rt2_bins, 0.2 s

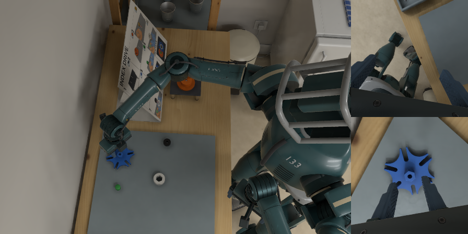R 584 -283 76, 0 0 -100, -91 -42 0, 42. L 273 117 289, 0 0 -100, 50 -87 0, 110. Base. Camera 606 316 1460, -18 -42 -89, -94 34 3

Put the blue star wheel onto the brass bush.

0 128 128 122 128 128 128 165 128 128 128 128 128 128 0 128 128 128
